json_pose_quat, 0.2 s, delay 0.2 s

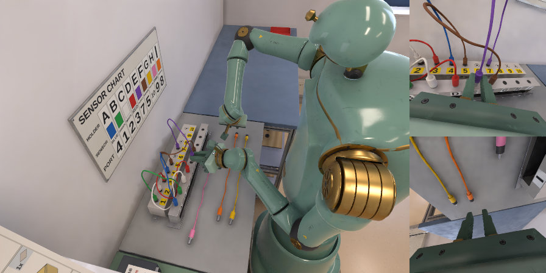R 367 -250 75, 0 -53 -85, 100 0 1, 21. L 484 -16 108, 88 -24 -42, -26 -96 0, 14. Base. Camera 269 549 836, 20 -67 -72, -97 -24 -5
{"right": {"position": [0.367, -0.250, 0.075], "rotation": [0.199, 0.680, 0.678, -0.195], "gripper": 0.021}, "left": {"position": [0.484, -0.016, 0.108], "rotation": [0.070, 0.835, -0.113, 0.534], "gripper": 0.014}, "base": [0.000, 0.000, 0.000]}

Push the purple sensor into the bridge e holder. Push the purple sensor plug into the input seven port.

{"right": {"position": [0.352, -0.248, 0.057], "rotation": [0.219, 0.674, 0.672, -0.217]}, "left": {"position": [0.492, -0.016, 0.105], "gripper": 0.000}}
